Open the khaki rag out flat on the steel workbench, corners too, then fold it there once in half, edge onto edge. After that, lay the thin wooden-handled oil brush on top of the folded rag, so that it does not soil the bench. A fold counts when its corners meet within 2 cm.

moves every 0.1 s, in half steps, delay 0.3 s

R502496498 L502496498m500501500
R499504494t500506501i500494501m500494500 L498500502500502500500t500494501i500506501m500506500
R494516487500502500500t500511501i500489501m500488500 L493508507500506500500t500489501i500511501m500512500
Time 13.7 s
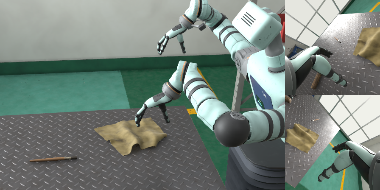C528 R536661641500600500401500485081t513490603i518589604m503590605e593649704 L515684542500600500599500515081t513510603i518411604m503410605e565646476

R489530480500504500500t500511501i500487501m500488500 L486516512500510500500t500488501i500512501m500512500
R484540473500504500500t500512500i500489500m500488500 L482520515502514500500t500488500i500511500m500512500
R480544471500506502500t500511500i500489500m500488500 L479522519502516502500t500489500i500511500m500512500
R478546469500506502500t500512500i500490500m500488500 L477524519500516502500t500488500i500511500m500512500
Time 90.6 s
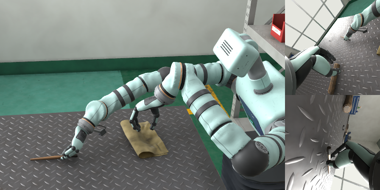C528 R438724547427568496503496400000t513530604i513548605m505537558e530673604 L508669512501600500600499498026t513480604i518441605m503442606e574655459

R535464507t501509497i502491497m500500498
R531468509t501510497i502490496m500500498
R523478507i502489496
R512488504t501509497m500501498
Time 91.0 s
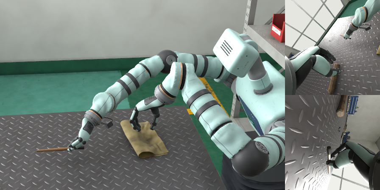C528 R445715549427568496502496400000t513530604i513548606m505537555e531656613 L508669512501600500600499498026t513480604i518441605m503442606e574656458

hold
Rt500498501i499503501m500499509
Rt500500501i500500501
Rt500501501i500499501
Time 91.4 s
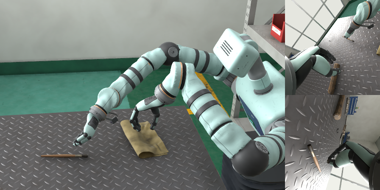C528 R448712549427568496502496400000t513535603i515543604m505537553e532652615 L508669512501600500600499498026t513480604i518441605m503442606e574656459

Rt500500501i500500501
R502502502500502500500t500491500i498510500m500501501
R501510504500504500500t500486500i498515500
R501518504500504500500
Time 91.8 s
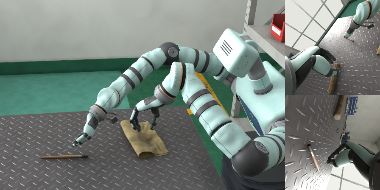C528 R448712549427568496502496400000t513533604i514544606m505536562e532652615 L508669512501600500600499498026t513480604i518441605m503442606e574656459

R501520504500506500500t500492500i500508500
R501520504500506502500
R499518504502506502500
R499520504
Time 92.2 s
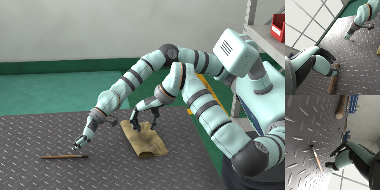C528 R447716550427569498499496400013t512521605i512558606m506537563e532653615 L508669512501600500600499498026t513480604i518441605m503442606e574656459

R500520502500502500500
R500520502
R500520502
R500516502
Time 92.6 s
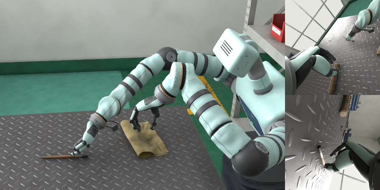C528 R447721550427568501496497400016t512519605i513559606m506537563e531656614 L508669512501600500600499498026t513480604i518441605m503442606e574656459

R500512502
R502506502
hold
hold
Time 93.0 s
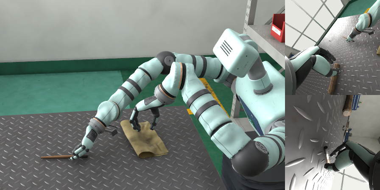C528 R446725550427568501496497400016t512519605i513559606m506537563e530661614 L508669512501600500600499498026t513480604i518441605m503442606e574656459

hold
R502498502
R502498500
R502496500
Rt501500500
hold
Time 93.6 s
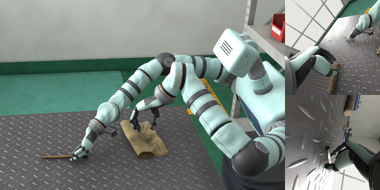C528 R446726550427568501496497400017t512519605i513559606m506537563e529662614 L508669512501600500600499498026t513480604i518441605m503442606e574656459

hold
Rt501505500i500495500
R504498503i500494500
Rt500505500i500494500
Rt500505500i500493500
Ri500493500
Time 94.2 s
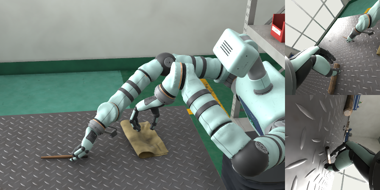C528 R446726550427568501496497400015t512520605i513559606m506537563e529662614 L508669512501600500600499498026t513480604i518441605m503442606e574656459

Rt501505500i501493500
Rt501505500i501493499
Rt501505500i501494499
Rt501503499
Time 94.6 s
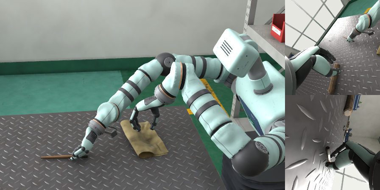C528 R446726550427568501496497400005t512526605i513549606m506537563e529662614 L508669512501600500600499498026t513480604i518441605m503442606e574656459

Rt501507497i501492497m500500498
Rt501506498i501493498m500500497
Ri501494498
Ri501495498m500500497
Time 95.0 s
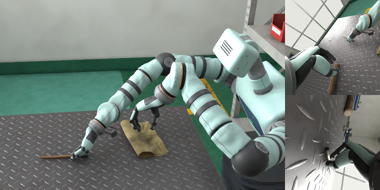C528 R446726550427568501496497400002t512527605i514547606m506537563e529662614 L508669512501600500600499498026t513480604i518441605m503442606e574656459

hold
Rm500500497
hold
hold
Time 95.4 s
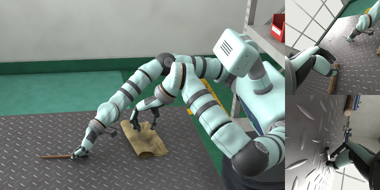C528 R446726550427568501496497400001t512527605i514546606m506537559e529662614 L508669512501600500600499498026t513480604i518441605m503442606e574656459

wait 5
R504486503
R508474503
R515466506
R521466507
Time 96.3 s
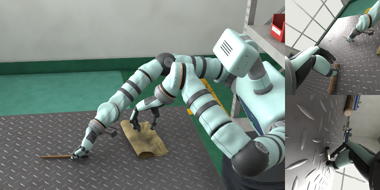C528 R446726550427568501496497400001t512528604i514546606m506537557e529662614 L508669512501600500600499498026t513480604i518441605m503442606e574656459

R525466508
R527468508
R525474508
R521480507i501494498
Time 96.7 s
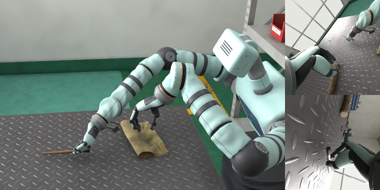C528 R448720550427568501496497400001t512528604i514546606m506537557e531656616 L508669512501600500600499498026t513480604i518441605m503442606e574655459

R513488506
R506494503
hold
hold
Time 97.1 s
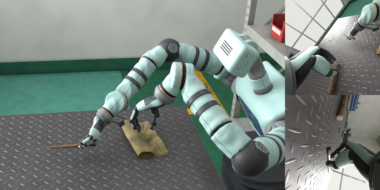C528 R454715552427568501496497400001t512528604i514546606m506537557e533649619 L508669512501600500600499498026t513480604i518441605m503442606e574656459

R509496507500492500500
R518494515500484500500
R523494522500480500500
R526494526500474500500t501506498i501493498m500500499
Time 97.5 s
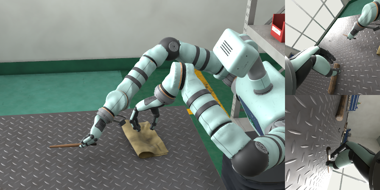C528 R454715552427568501496497400001t512528604i514546606m506537557e533648619 L508669512501600500600499498026t513480604i518441605m503442606e574656459

R530492529500468500500t501508498i501492498
R534492531500466500500t501509497i501491497m500500498
R536492532498464498500i502490496m500500498
R536492532498462498500t501510497i502489496m500500498
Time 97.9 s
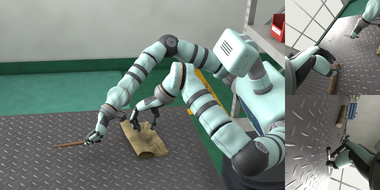C528 R458714555427568490511497401001t512528604i514546606m506537556e532649629 L508669512501600500600499498026t513480604i518441605m503442606e574656459

R536492533500462500500t502511497i502489496m500501498
R534492531500464500500
R534492531500464498500
R534492531500464498500
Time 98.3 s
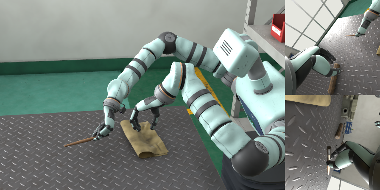C528 R467713562434568468540497409001t512528604i514546606m506537554e533652645 L508669512501600500600499498026t513480604i518441605m503442606e574656459

R534492531500462500500
R536492530500462500500
R534492529500464498500
R532494529500464498500
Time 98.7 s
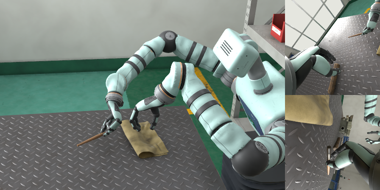C528 R473712567443568454561497421001t513529604i514546606m506538553e534653650 L508669512501600500600499498026t513480604i518441605m503442606e574656459

R532494527500462498500
R530494527500462500500
R529496524500464500500
R527496522500464498500
